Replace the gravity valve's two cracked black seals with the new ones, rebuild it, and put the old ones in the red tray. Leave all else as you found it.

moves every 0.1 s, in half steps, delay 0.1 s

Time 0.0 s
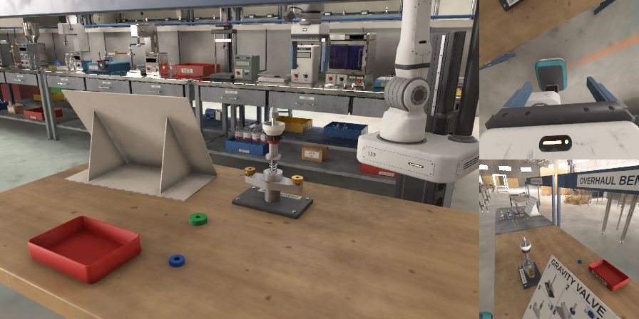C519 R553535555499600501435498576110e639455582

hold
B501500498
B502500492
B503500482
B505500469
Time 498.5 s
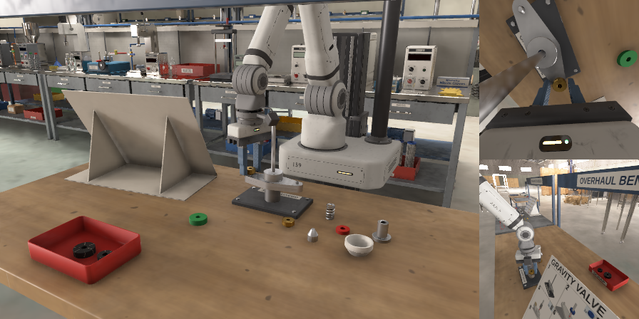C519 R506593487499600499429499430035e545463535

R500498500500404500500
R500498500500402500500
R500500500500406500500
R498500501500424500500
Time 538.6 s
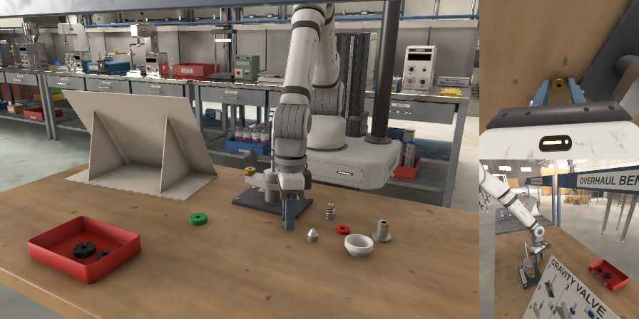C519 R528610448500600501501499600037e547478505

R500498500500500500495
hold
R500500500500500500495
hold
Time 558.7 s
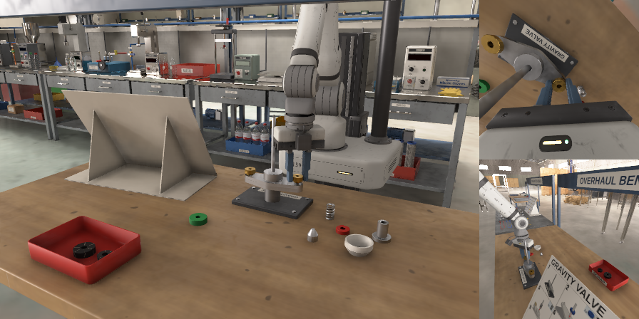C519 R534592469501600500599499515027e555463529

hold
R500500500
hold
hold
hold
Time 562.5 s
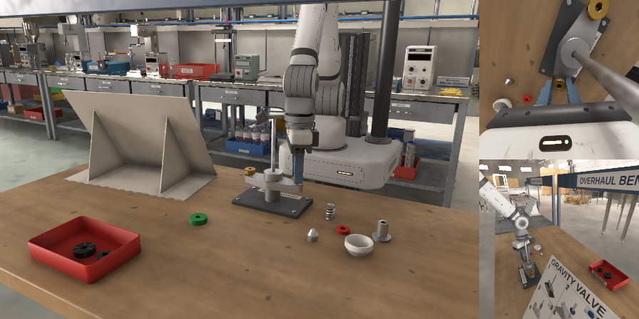C519 R535592470501600502511498599026e555463529

R500500500500596500500
R500500500500596500500
R500500500500596500500
R500500500500594500500
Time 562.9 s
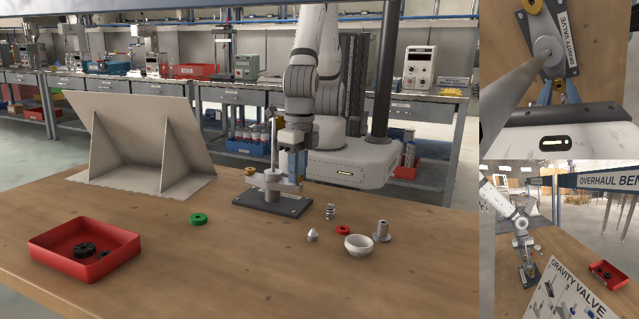C519 R535592469502600501566498575026e555463529

R500500500500578500500
R500500500500556500500
R500500500500530500500
hold
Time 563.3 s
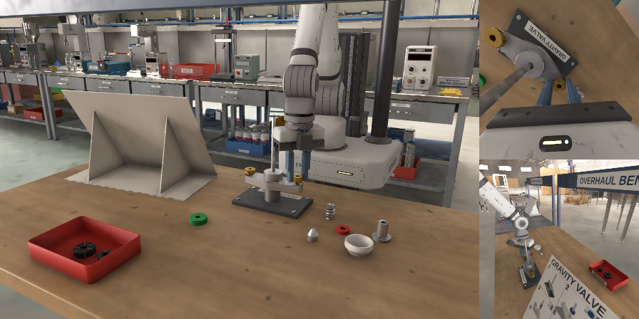C519 R534592469502600500597498524026e555463529

hold
R500500500500500500515
R500500500500500500509
hold
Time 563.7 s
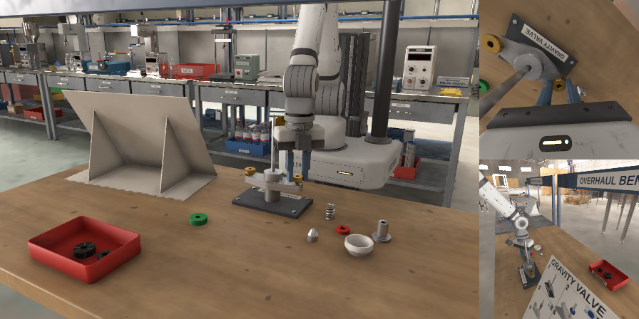C519 R534592469502600500599498516026e555463529

hold
R500500500
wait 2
R500500500500480500500
R500500500500458500500
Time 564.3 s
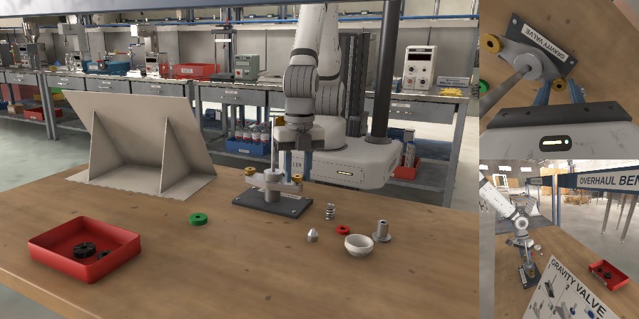C519 R534592469502600500599498516035e555463529

R500500500500434500500
R500500500500416500500
R500500500500406500500
R500498500500404500500
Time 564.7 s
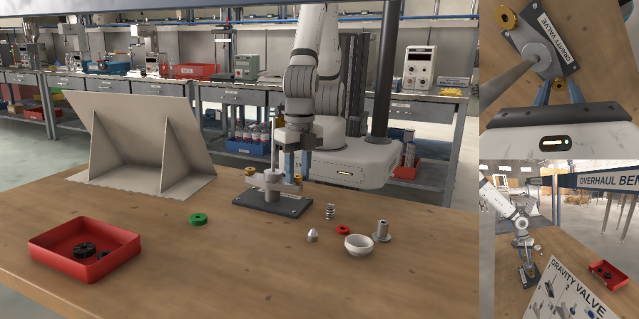C519 R534592469502600500583498556035e555463529

R500498500500404500500
R500500500500404500500
R500500500500404500500
R500500500500406500500
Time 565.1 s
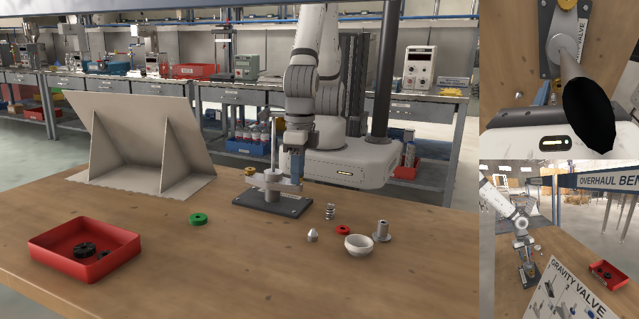C519 R535592469501600501527499596035e555463529

R500500500500422500500
R501500502500444500500
R500500500500470500500
hold
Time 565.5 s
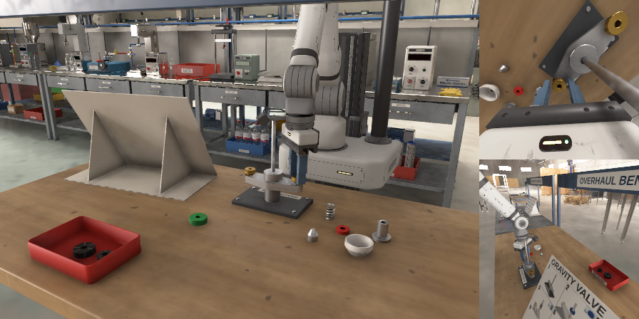C519 R535592470500600502472499596035e555463529

hold
hold
R501498502500500500465
hold
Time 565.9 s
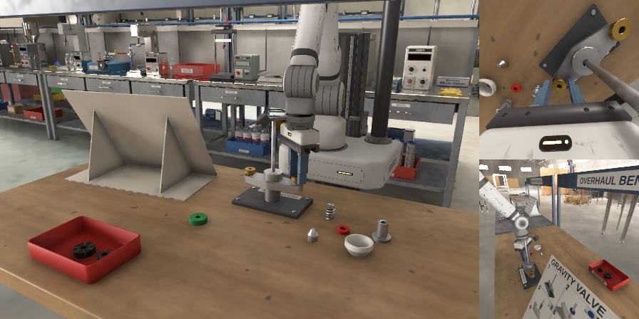C519 R535592470500600502467499595035e555463529

R500500500
hold
hold
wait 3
R500500500500520500500
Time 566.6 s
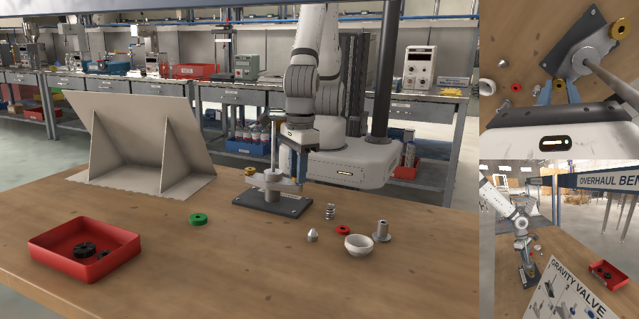C519 R535592470500600502467499594027e555463529

R500500500500542500500
R500500500500566500500
R500500500500584500500
R500500500500594500500
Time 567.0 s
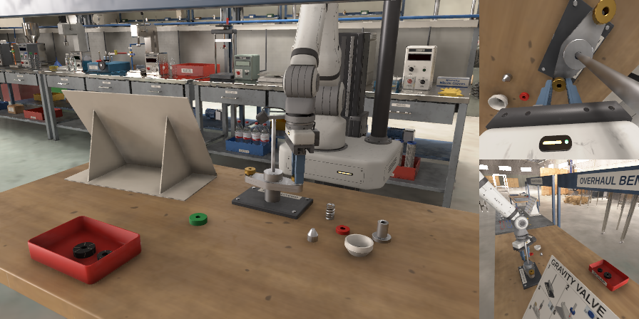C519 R535592470501600501502499600027e555463529

R498500501500596500500
R498500501500598500500
R500500500500598500500
R500500500500596500500
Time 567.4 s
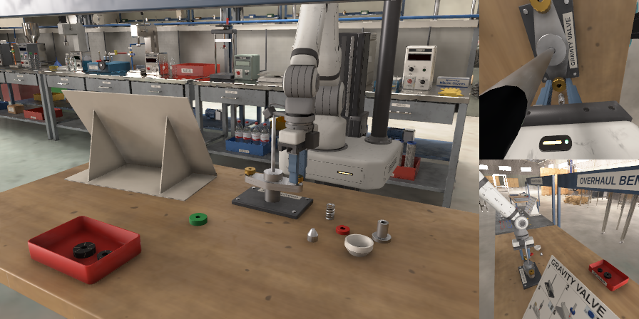C519 R535592469501600501566499575027e555463529

R500500500500592500500
R500500500500576500500
R500500500500556500500
R500500500500532500500
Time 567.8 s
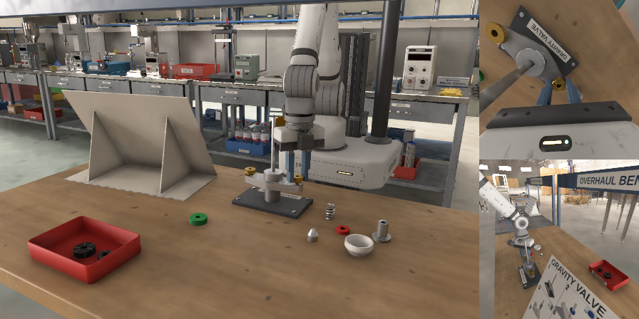C519 R534592469502600500597499525027e555463529

hold
hold
hold
R500500500500500500514
R500500500500500500508
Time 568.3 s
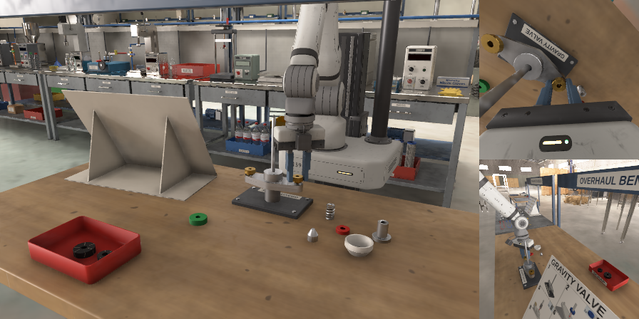C519 R534592469502600500599499516027e555463529

hold
hold
hold
hold
R500500500500480500500
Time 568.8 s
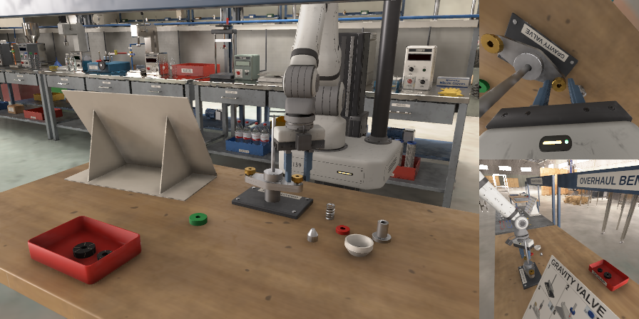C519 R534592469502600500599499516035e555463529

R500500500500458500500
R500500500500432500500
R500500500500414500500
R500500500500406500500
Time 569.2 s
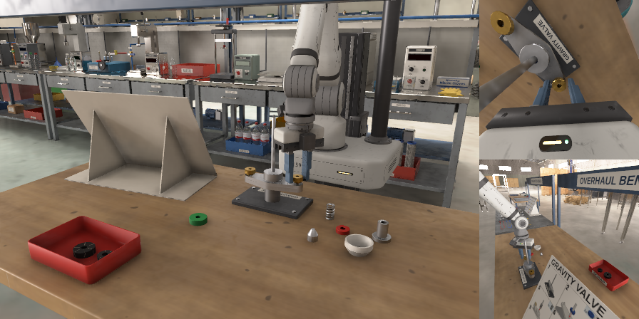C519 R534592469501600500587499550035e555463529

R500500500500404500500
R500500500500404500500
R500500500500404500500
R501500502500404500500
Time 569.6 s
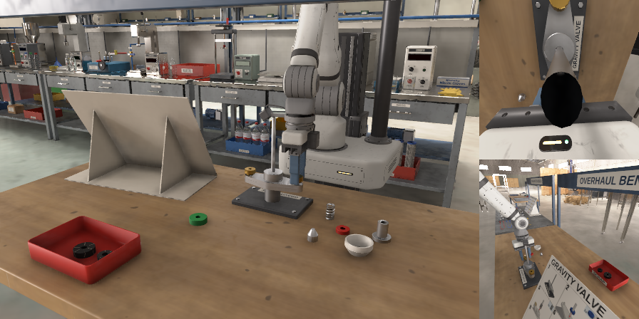C519 R535592469501600501535499594035e555463529

R499500503500408500500
R498498501500424500500
R500498500500444500500
R500500500500470500500
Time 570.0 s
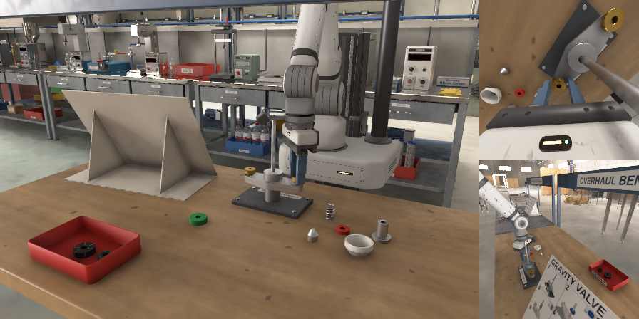C519 R535592470500600501476499597035e555463529

hold
R500500500500498500500
hold
hold
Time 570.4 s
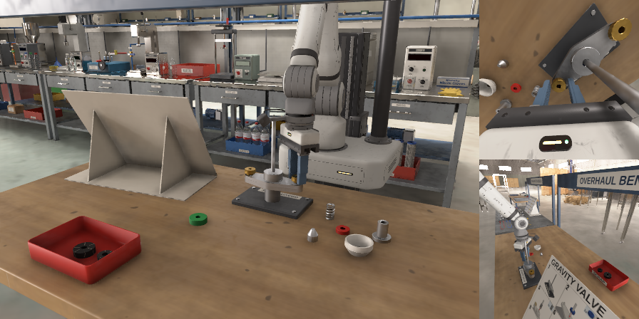C519 R535592470500600501467499594035e555463529

R500500500500500500465
hold
hold
hold
hold
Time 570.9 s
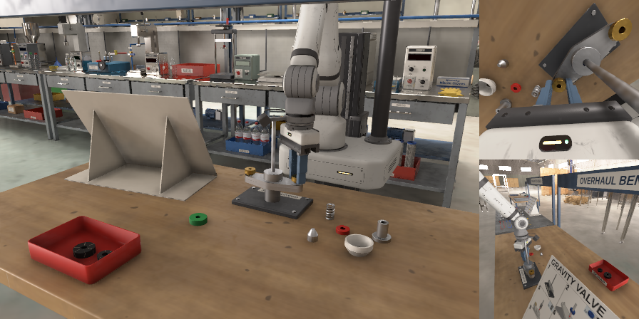C519 R535592470500600501467499594027e555463529

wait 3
R500500500500520500500
R500500500500542500500
R500500500500568500500
R500500500500586500500
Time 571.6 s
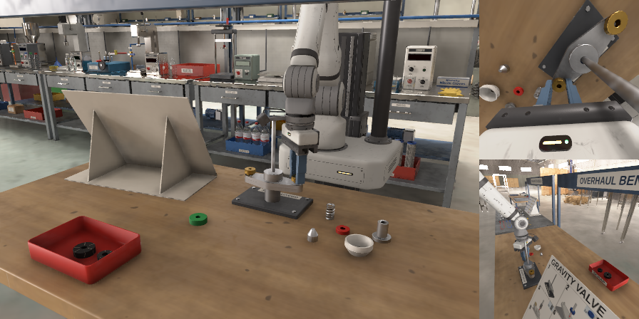C519 R535592470500600501481499598027e555463529

R500500500500594500500
R500500500500596500500
R500500500500596500500
R500500500500596500500
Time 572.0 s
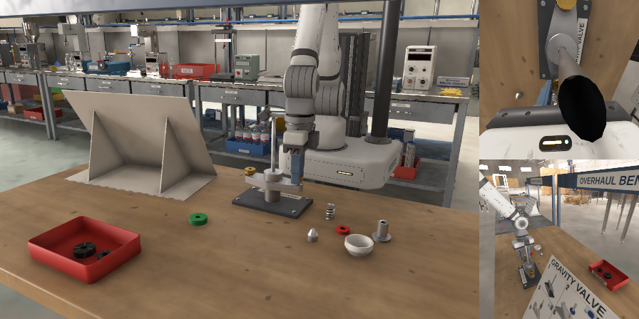C519 R535592469501600501544499590027e555463529

R500500500500596500500
R500500500500594500500
R500500500500578500500
R500500500500556500500
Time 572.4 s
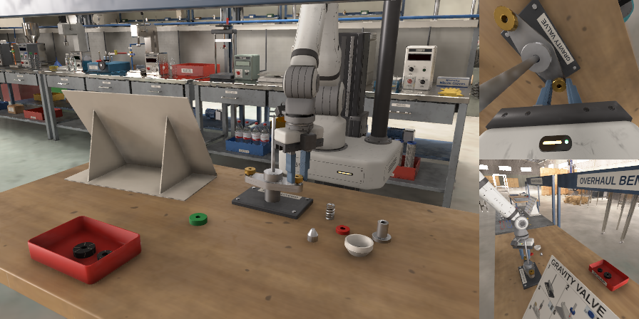C519 R534592469501600500591499541027e555463529

R500500500500530500500
hold
hold
R500500500500500500515
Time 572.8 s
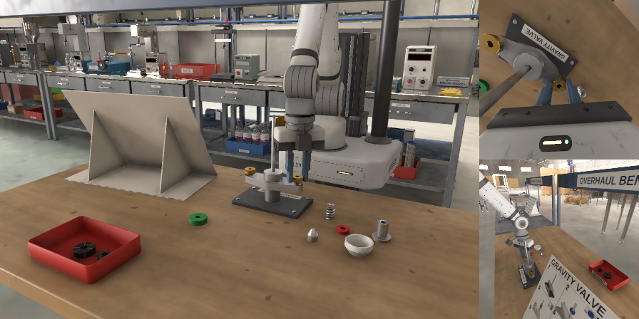C519 R534592469501600500599499516027e555463529

R500500500500500500508
hold
hold
hold
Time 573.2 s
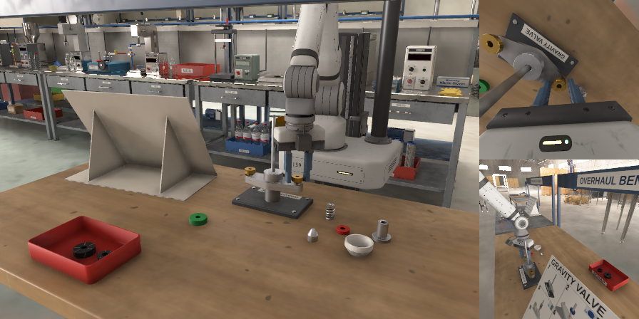C519 R534592469501600500599499516035e555463529

hold
R500498500500480500500
R500498500500458500500
R500500500500434500500
R500500500500416500500
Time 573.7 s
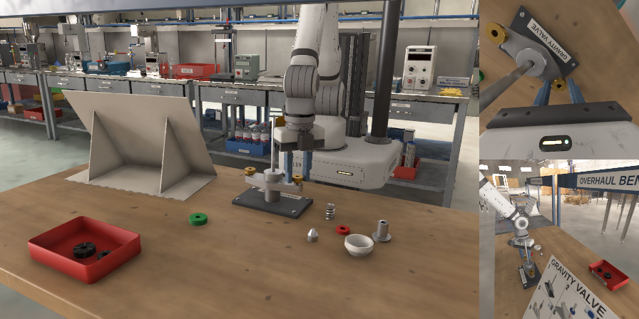C519 R534592469501600500594499535035e555463529

R500500500500406500500
R500500500500404500500
R500500500500404500500
R500500500500404500500
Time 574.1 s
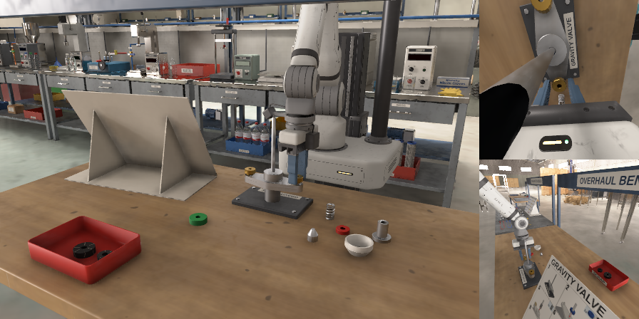C519 R535592469501600501551499586035e555463529

R500500500502404499500
R500500500502406499500
R500500500500422500500
R501498502500444500500
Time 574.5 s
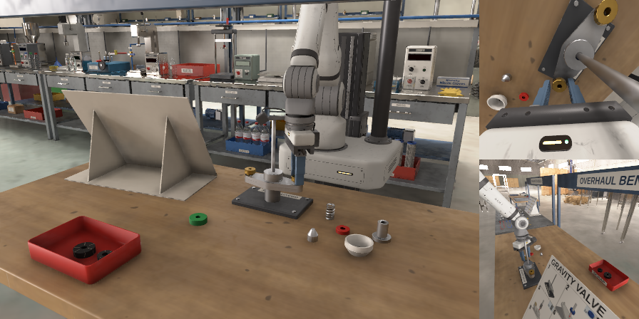C519 R535592470500600502486498599035e555463528

R501498502500470500500
hold
hold
hold
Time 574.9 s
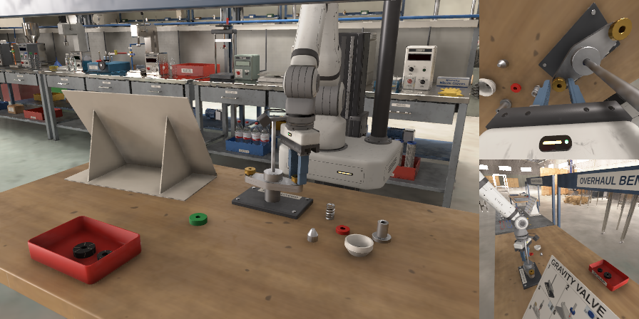C519 R535592470500600502467498595035e555463529

R500500500500500500465
hold
hold
hold
hold
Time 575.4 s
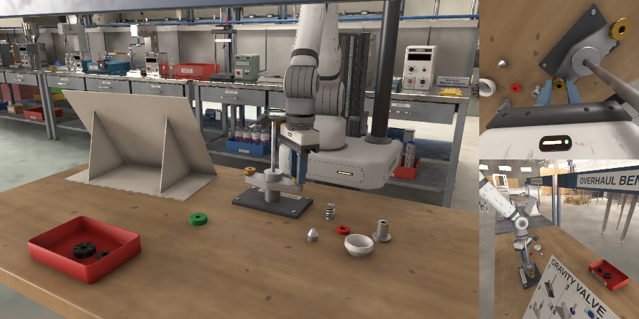C519 R535592470500600502467498594027e555463529

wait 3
R500500500500520500500
R500500500500542500500
R500500500500566500500
R500500500500586500500
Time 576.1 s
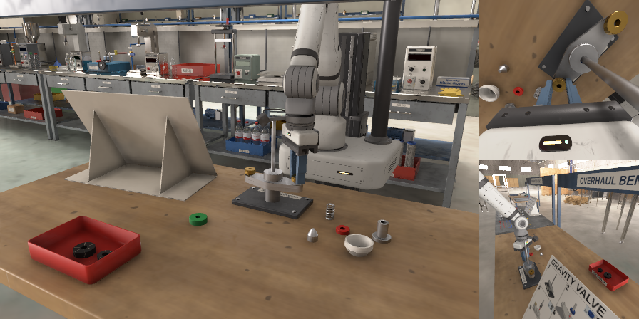C519 R535592470500600502481498598026e555463529

R500500500500594500500
R500500500500596500500
R500500500500596500500
R500500500500596500500
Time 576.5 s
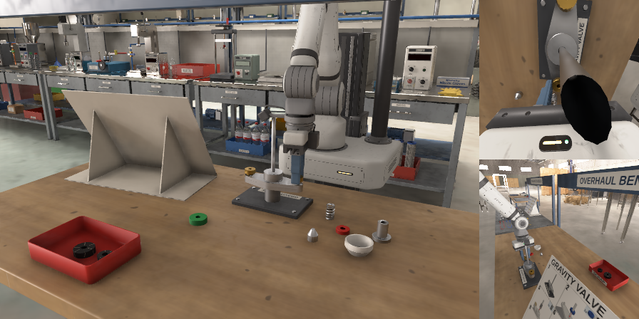C519 R535592469501600501544498590026e555463529

R500500500500596500500
R500500500500594500500
R500500500500578500500
R500500500500556500500
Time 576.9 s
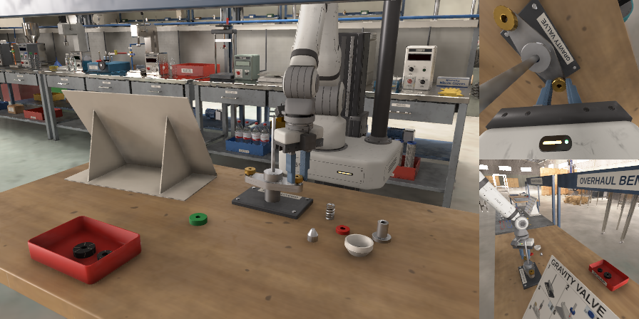C519 R534592469502600500591498541026e555463529

R500500500500530500500
hold
R500500500500502500500
hold
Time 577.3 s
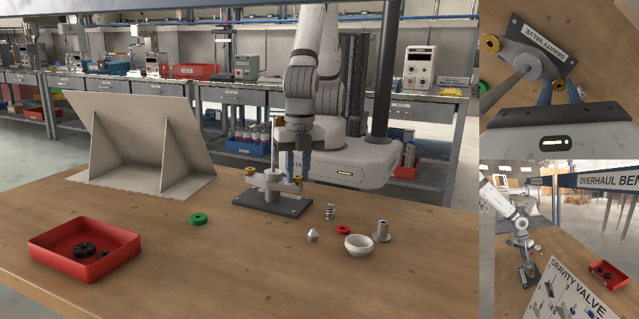C519 R534592469502600500599498516026e555463529

hold
R500500500500500500514
R500500500500500500509
hold
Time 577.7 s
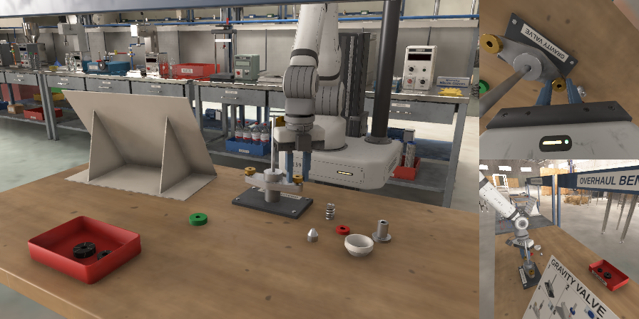C519 R534592469502600500599498515032e555463529

hold
hold
hold
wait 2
R500500500500480500500
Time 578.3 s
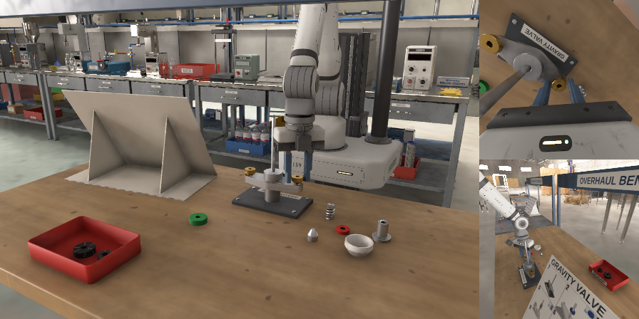C519 R534592469502600500599498516035e555463528

R500500500500458500500
R500498500500432500500
R500498500500414500500
R500500500500406500500
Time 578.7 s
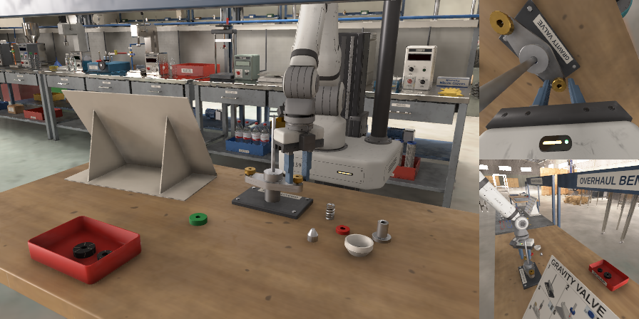C519 R534592469502600500587498550035e555463528

R500500500500404500500
R500500500500404500500
R500500500500404500500
R500500500500404500500
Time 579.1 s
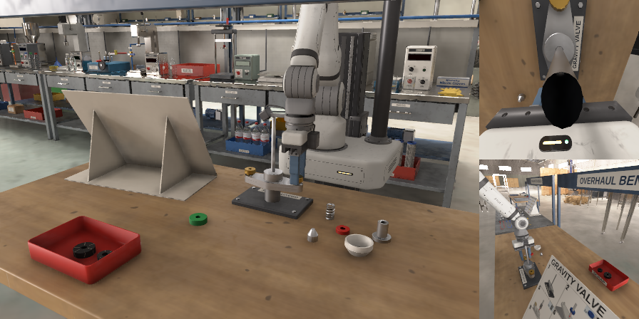C519 R535592469501600501535499594035e555463529

R500500500500408500500
R501500502500424500500
R501500502500444500500
R500500500500470500500
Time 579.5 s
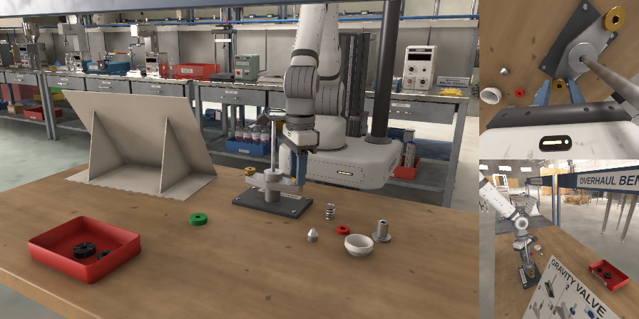C519 R535592470500600501476499597035e555463529

hold
R500500500500498500500
hold
hold
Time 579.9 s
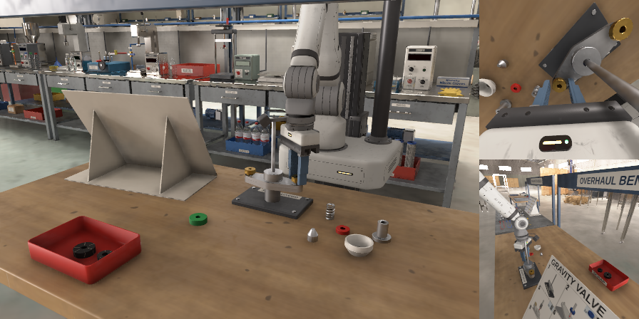C519 R535592470500600501467499594035e555463529

R500498500500500500465
hold
hold
hold
hold
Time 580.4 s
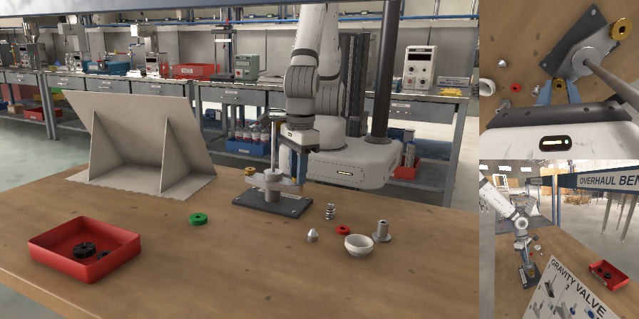C519 R535592470500600501467499594027e555463529

hold
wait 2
R500500500500520500500
R500500500500542500500
R500500500500568500500
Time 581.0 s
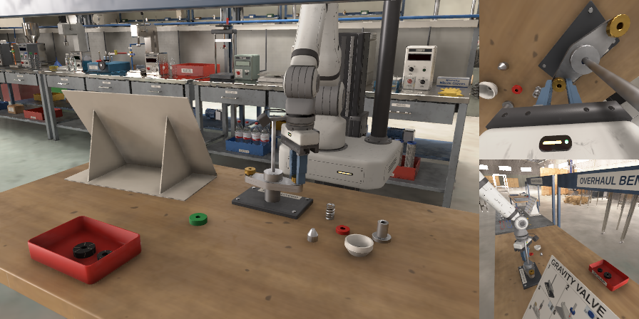C519 R535592470500600502472499596027e555463529

R500500500500586500500
R500500500500594500500
R500500500500596500500
R500500500500596500500
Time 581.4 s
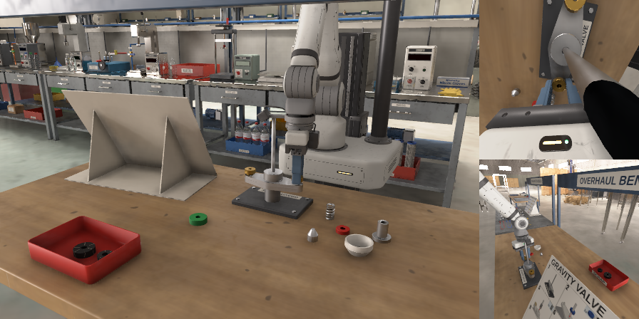C519 R535592469501600501528498596027e555463529

R500500500500596500500
R500500500500596500500
R500500500500594500500
R500500500500578500500
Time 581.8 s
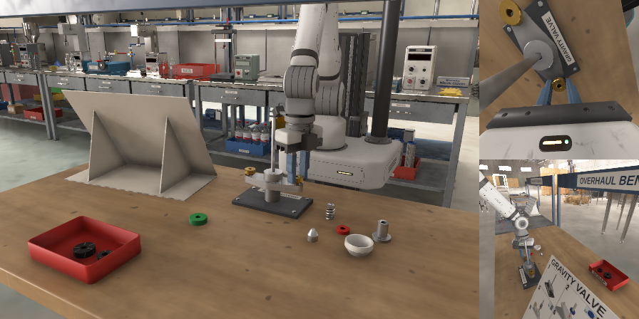C519 R534592469501600501587499549027e555463528

R500500500500556500500
R500500500500530500500
hold
hold
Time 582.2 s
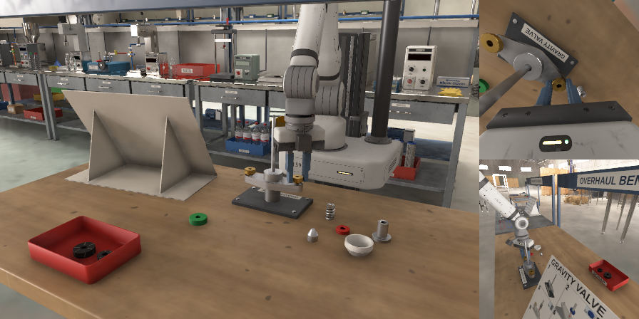C519 R534592469501600500599499516027e555463528

R500500500500500500515
R500500500500500500508
hold
hold
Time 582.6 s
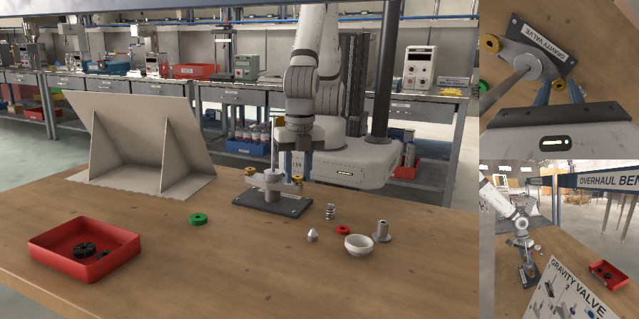C519 R534592469501600500599499516036e555463528

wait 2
R500500500500482500500
R500500500500458500500
R500500500500432500500
R500500500500414500500
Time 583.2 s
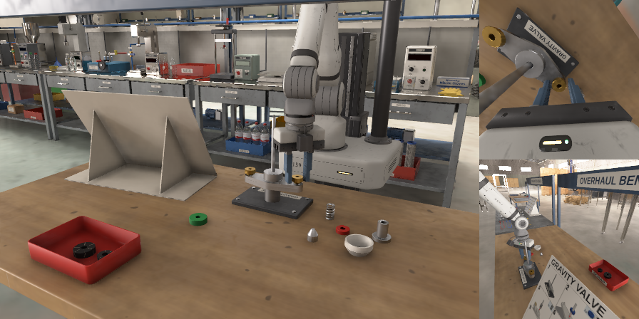C519 R534592469501600500597499524035e555463528

R500500500500406500500
R500500500500404500500
R500500500500404500500
R500498500500404500500
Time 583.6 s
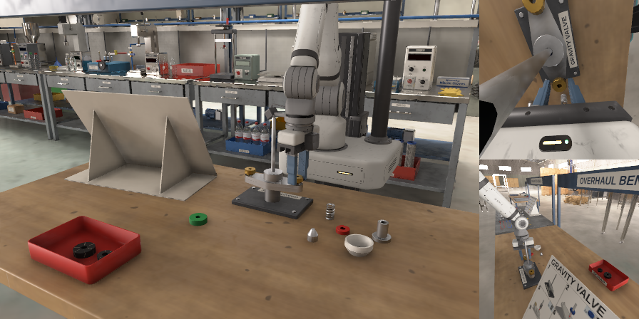C519 R535592469501600501558499581035e555463528

R500498500500404500500
R501498502500408500500
R501500502500424500500
R500500500500444500500
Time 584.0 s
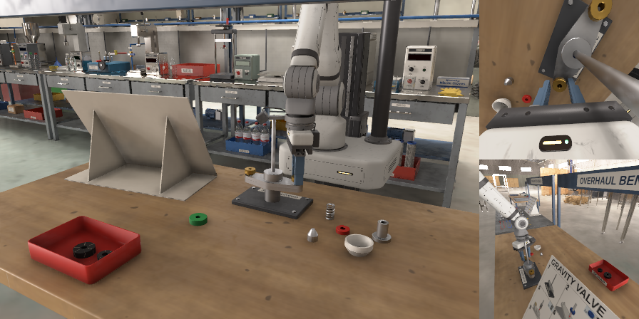C519 R535592470500600501493499600035e555463529

R500500500502470499500
hold
R500500500500498500500
hold
